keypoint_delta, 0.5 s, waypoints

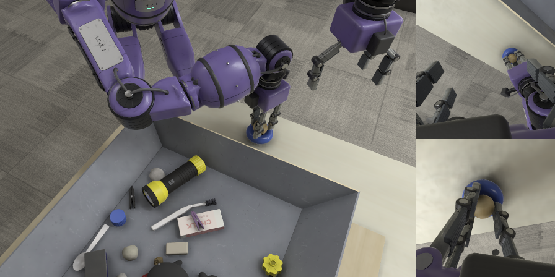R 155 721 616, 0 100 0, -58 0 82, 29. L 289 477 530, 0 100 0, -96 0 -30, 128. Camera 756, 0 79 61, 100 -1 0

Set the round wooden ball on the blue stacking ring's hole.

R500500500517500475482500524 L500500500
